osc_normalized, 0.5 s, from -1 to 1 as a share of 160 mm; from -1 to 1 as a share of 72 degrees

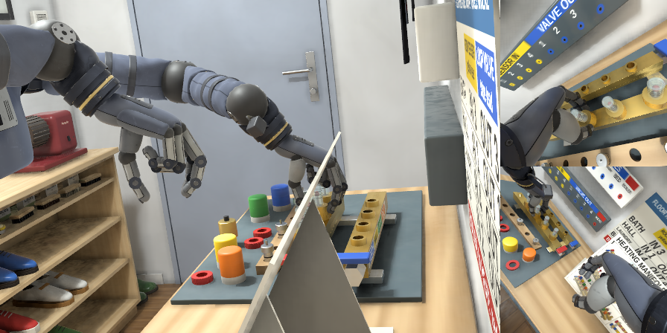R 457 -220 214, 0 1 -100, 98 20 0, 40, tips 15 19 124, 24 74 125, 7 74 125, -10 40 66, -22 39 59. L 639 89 79, 0 0 -100, -100 -6 0, 26, tips 16 -26 124, 23 -67 125, 6 -67 124, -10 -40 58, -21 -40 53. Base. Camera 688 -990 399, -15 97 -21, 98 12 -14

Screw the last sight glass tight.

[0.000, 0.000, 0.000, 0.000, 0.000, 0.000, 0.16, 0.000, 0.000, 0.000, 0.000, 0.000, 0.000, 0.000, 0.000, 0.000, 0.000, 0.000, 0.000, 0.000, 0.000, 0.000, 0.001, 0.001, -0.004, 0.005, -0.002, -0.617, 0.82, -0.013, 0.002, 0.002, 0.000, 0.000, 0.000, 0.000, 0.000, 0.000, 0.001, -0.007, -0.005, -0.004, -0.010, -0.010, 0.000, 0.000, 0.000]
